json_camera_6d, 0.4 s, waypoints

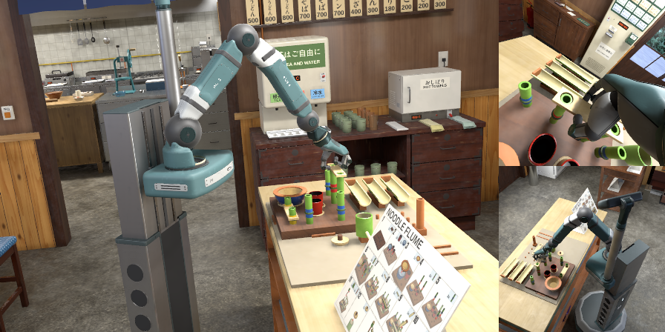R 310 17 1921, -1 88 48, 100 -3 6, 18, tips 17 24 107, 17 69 108, 7 45 63. Base. Camera 736, -8 -96 -27
{"arm": {"position": [0.310, 0.017, 1.921], "rotation": [-0.068, -0.476, 0.877, 0.998, -0.026, 0.063], "gripper": 0.018, "thumb": [0.017, 0.024, 0.107], "index": [0.017, 0.069, 0.108], "middle": [0.007, 0.045, 0.063]}, "base": [0.000, 0.000, 0.000]}

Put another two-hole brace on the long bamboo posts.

{"arm": {"position": [0.312, 0.041, 1.928], "rotation": [-0.067, -0.476, 0.877, 0.998, -0.027, 0.062], "gripper": 0.003, "thumb": [0.018, 0.038, 0.101], "index": [0.019, 0.055, 0.103], "middle": [0.007, 0.045, 0.063]}, "base": [0.000, 0.000, 0.000]}
